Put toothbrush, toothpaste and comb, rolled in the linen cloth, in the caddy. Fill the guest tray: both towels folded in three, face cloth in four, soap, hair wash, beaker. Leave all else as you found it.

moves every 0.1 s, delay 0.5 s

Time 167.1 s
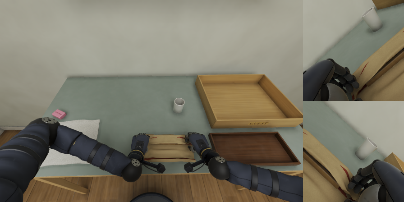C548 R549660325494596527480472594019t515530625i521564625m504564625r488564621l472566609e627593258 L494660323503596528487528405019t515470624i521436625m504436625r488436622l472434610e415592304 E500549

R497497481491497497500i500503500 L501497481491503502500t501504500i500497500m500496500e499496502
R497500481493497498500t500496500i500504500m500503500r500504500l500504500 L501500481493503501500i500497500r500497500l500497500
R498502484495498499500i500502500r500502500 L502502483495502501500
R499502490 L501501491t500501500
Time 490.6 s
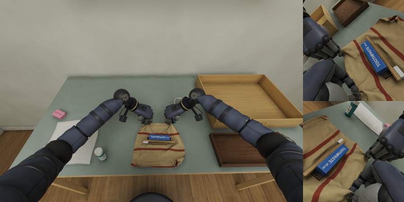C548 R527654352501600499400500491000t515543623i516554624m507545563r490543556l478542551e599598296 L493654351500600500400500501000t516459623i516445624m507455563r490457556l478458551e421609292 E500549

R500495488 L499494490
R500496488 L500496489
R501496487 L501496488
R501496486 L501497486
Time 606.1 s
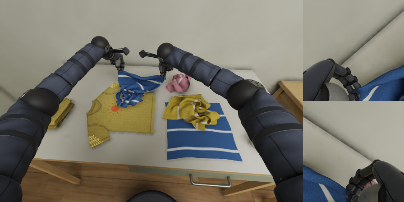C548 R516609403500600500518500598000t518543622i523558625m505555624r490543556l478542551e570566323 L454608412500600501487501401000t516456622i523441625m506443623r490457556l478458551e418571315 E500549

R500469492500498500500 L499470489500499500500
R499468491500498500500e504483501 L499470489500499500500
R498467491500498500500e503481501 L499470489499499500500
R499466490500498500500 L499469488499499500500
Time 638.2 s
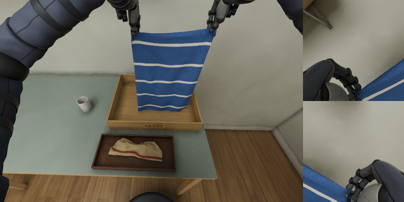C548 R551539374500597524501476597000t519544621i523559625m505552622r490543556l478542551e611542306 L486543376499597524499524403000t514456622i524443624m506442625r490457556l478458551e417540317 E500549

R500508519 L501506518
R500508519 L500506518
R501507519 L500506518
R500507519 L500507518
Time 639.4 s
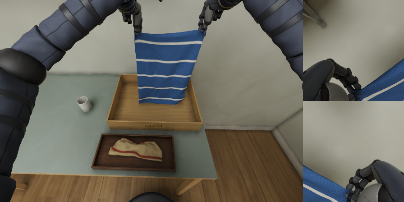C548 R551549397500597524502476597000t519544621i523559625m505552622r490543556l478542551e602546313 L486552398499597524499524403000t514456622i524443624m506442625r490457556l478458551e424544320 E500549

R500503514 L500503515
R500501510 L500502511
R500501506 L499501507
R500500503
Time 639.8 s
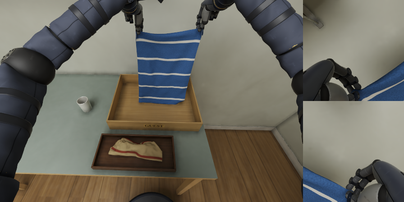C548 R551551406500597524502476597000t519544621i523559625m505552622r490543556l478542551e597547315 L486555406499597524499524403000t514456622i524443624m506442625r490457556l478458551e430544321 E500549

hold
hold
hold
hold
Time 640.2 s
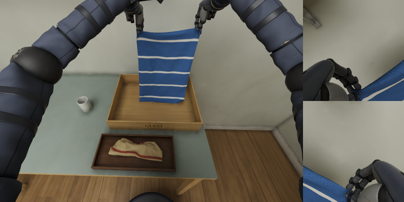C548 R551552411500597524502476597000t519544621i523559625m505552622r490543556l478542551e594545317 L486556412499597524499524403000t514456622i524443624m506442625r490457556l478458551e433544322 E500549

hold
hold
hold
hold
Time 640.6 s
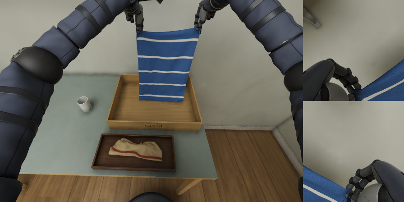C548 R551552411500597524502476597000t519544621i523559625m505552622r490543556l478542551e594546317 L486556412499597524499524403000t514456622i524443624m506442625r490457556l478458551e433544322 E500549

hold
hold
hold
hold
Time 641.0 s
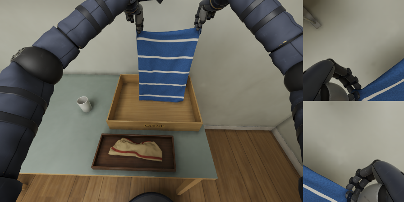C548 R551552411500597524502476597000t519544621i523559625m505552622r490543556l478542551e594546317 L486556412499597524499524403000t514456622i524443624m506442625r490457556l478458551e433544322 E500549

hold
hold
hold
hold
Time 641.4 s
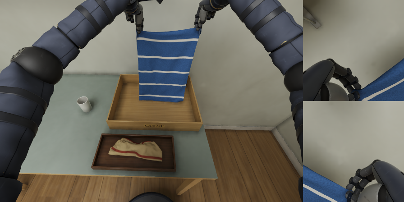C548 R551552411500597524502476597000t519544621i523559625m505552622r490543556l478542551e594546317 L486556412499597524499524403000t514456622i524443624m506442625r490457556l478458551e433544322 E500549

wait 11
R500502501 L500501501
R500504504 L501504504e502498500
R500507507 L501507506
R500510509 L500510508
R500512511 L500513511
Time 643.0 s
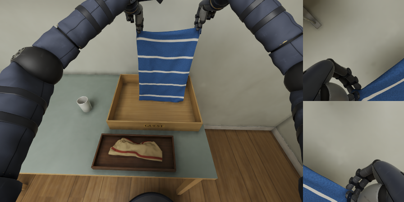C548 R551552411500597524502476597000t519544621i523559625m505552622r490543556l478542551e594546317 L486556412499597524499524403000t514456622i524443624m506442625r490457556l478458551e433544322 E500549

R500513513 L499514514
R500514514 L499514514
R500516514 L500515512
R500516513 L501515513
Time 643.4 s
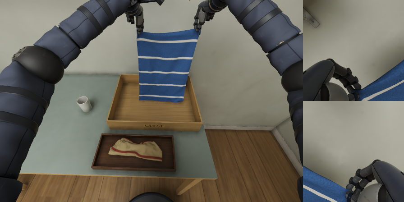C548 R552555414500597524502476597000t519544621i523559625m505552622r490543556l478542551e593547318 L486559414499597524499524403000t514456622i524443624m506442625r490457556l478458551e434544322 E500549

R500515513 L501515514
R500514513 L501515514
R500515514 L501515513
R500515514 L500515513
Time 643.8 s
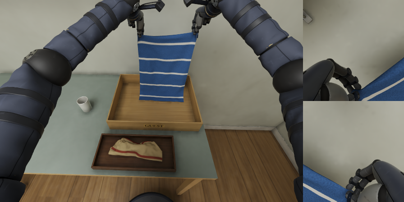C548 R551560419500597524502476597000t519544621i523559625m505552622r490543556l478542551e590548319 L486564420499597524499524403000t514456622i524443624m506442625r490457556l478458551e437546322 E500549

R500515514 L499515514
R500513512 L500513512
R500511510 L501510510
R501508507 L501507507
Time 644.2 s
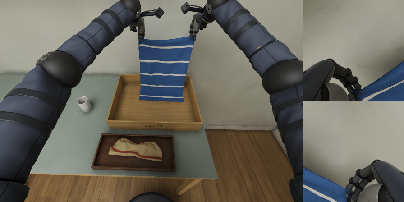C548 R551568426500597524502476597000t519544621i523559625m505552622r490543556l478542551e584551321 L486572426499597524499524403000t514456622i524443624m506442625r490457556l478458551e445548323 E500549

R501505504 L500504504
R501502502 L499501502
hold
L500500500
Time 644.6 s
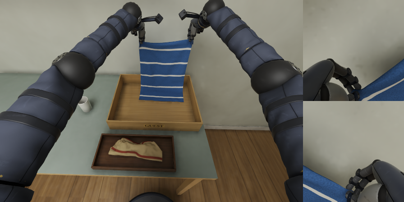C548 R551574431500597524502476597000t519544621i523559625m505552622r490543556l478542551e578552323 L486578432500597524499524403000t514456622i524443624m506442625r490457556l478458551e455547322 E500549

hold
hold
hold
hold
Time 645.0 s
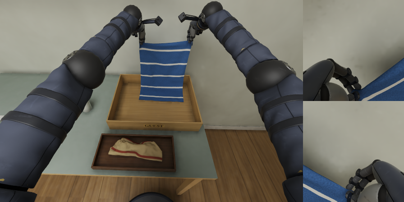C548 R552575433500597524502476597000t519544621i523559625m505552622r490543556l478542551e576552323 L486579433499597524499524403000t514456622i524443624m506442625r490457556l478458551e460546322 E500549

hold
hold
hold
hold
hold
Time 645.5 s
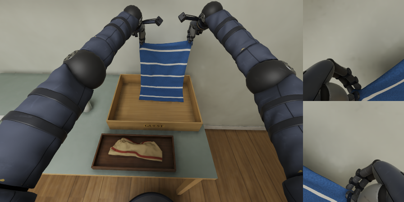C548 R552575433500597524502476597000t519544621i523559625m505552622r490543556l478542551e576552323 L486579433499597524499524403000t514456622i524443624m506442625r490457556l478458551e460546321 E500549

R499502498 L499502499
R498504497 L498504499
R498507496 L497507498e484505502
R498510494 L498509497
R498513491 L497513495
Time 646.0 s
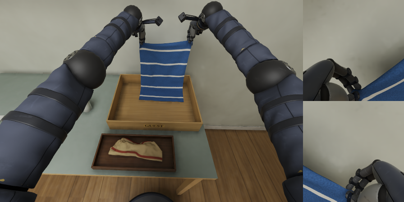C548 R552575433500597524502476597000t519544621i523559625m505552622r490543556l478542551e576552323 L486579433499597524499524403000t514456622i524443624m506442625r490457556l478458551e460546321 E500549

R498514489 L499514493500501499500
R499515488e516509494 L499515491
R498513487 L499514490
R499513486 L499513488
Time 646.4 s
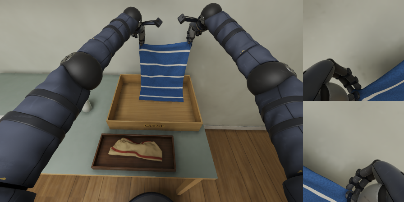C548 R551578431500597524502476597000t519544621i523559625m505552622r490543556l478542551e579554322 L485581432499597524500524403000t514456622i524443624m506442625r490457556l478458551e454548322 E500549

R500513486 L500513487
R500512485 L500512486
R499511484 L501512484
R500512484 L500511483e481505498
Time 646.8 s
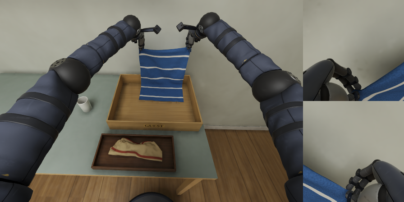C548 R550584427500597525502475597000t519544621i523559625m505552622r490543556l478542551e586559320 L485588429500597525499525403000t514456622i524443624m506442625r490457556l478458551e444554323 E500549

R500511485 L499510484
R499512485 L499511484
R500513486 L500513485
R500514485 L500513485
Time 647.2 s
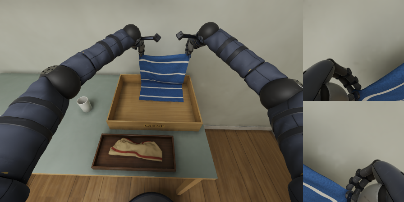C548 R550590420500597525502475597000t519544621i523559625m505552622r490543556l478542551e592564317 L485593424500597525499525403000t514456622i524443624m506442625r490457556l478458551e436559322 E500549

R500513485 L499513484
R499512484 L499513483
R499512483e512503491 L500513483
R499513482e511505491 L500514483
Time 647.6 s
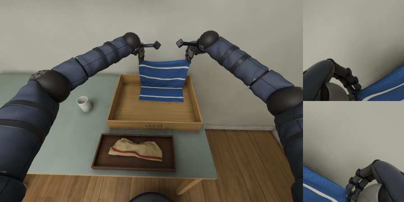C548 R550594414500597525502475597000t519544621i523559625m505552622r490543556l478542551e597568313 L485598417500597525499525403000t514456622i524443624m506442625r490457556l478458551e429561320 E500549

R500513483e510507491 L500514483
R500514484 L499513484
R499514486 L498513485
R499514487 L499513487
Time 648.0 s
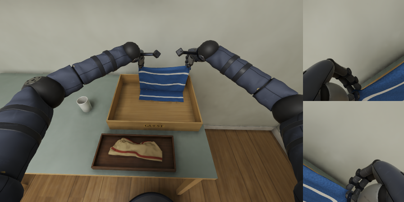C548 R550600407500597525502475597000t519544621i523559625m505552622r490543556l478542551e602570310 L485604410500597525499525403000t514456622i524443624m506442625r490457556l478458551e423565318 E500549

R500515488 L499514488
R500515491 L500515491
R500516494 L499516495e498504498
R500517498 L500517499
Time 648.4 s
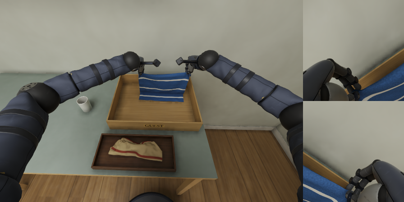C548 R550606400500597525502475597000t519544621i523559625m505552622r490543556l478542551e606574306 L485610403500597525499525403000t514456622i524443624m506442625r490457556l478458551e419569316 E500549

R500518502 L499517503
R500517505 L499517505
R500516507 L499517507
R500515509 L500516508
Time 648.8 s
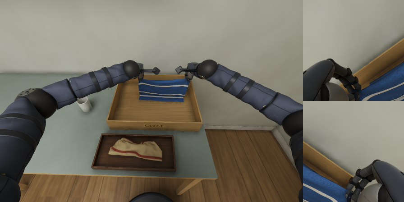C548 R550612396500597525502475597000t519544621i523559625m505552622r490543556l478542551e608577303 L485616398500597525499525403000t514456622i524443624m506442625r490457556l478458551e417572315 E500549

R500514510 L501515509
R501514511 L501514512
R501513513 L501513513
R501513515 L500512515
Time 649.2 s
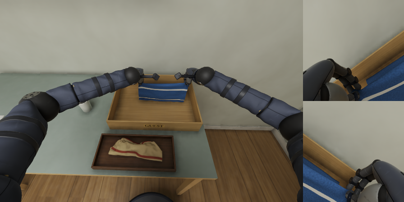C548 R550620397500597524502476597000t519544621i523559625m505552622r490543556l478542551e606580303 L484624400500597524499524403000t514456622i524443624m506442625r490457556l478458551e419575314 E500549

R499512515 L500512516
R499510514 L500510515
R500507513e490498508 L501508512
R501504510 L501505509
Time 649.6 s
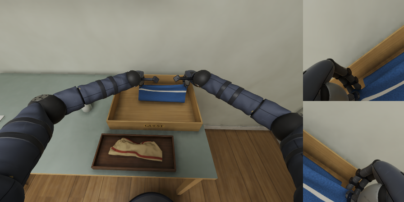C548 R550627401500597524502476597000t519544621i523559625m505552622r490543556l478542551e602582305 L484630404500597524499524403000t514456622i524443624m506442625r490457556l478458551e424578315 E500549

R500503506 L500503506
R500501503 L500501503
hold
hold
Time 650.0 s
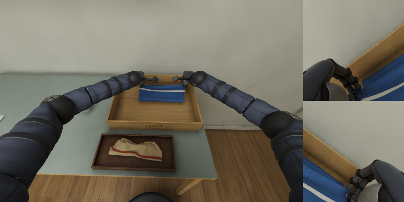C548 R550632408500597524502476597000t519544621i523559625m505552622r490543556l478542551e597583308 L484635411500597524499524403000t514456622i524443624m506442625r490457556l478458551e430579316 E500549

hold
hold
hold
hold
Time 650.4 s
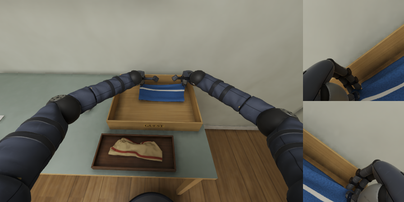C548 R550633410500597524502476597000t519544621i523559625m505552622r490543556l478542551e595583309 L484636413500597524499524403000t514456622i524443624m506442625r490457556l478458551e432579316 E500549

R500502501 L500501501
R501504502 L500502502
R500505504501500500500 L500504503501500500500
R501507506502500500500 L500506505502500500500
R501509508502500500500 L501507506502500500500
R501510508502500500500 L500508506502500500500
R500511508503500500500 L500508507503500500500
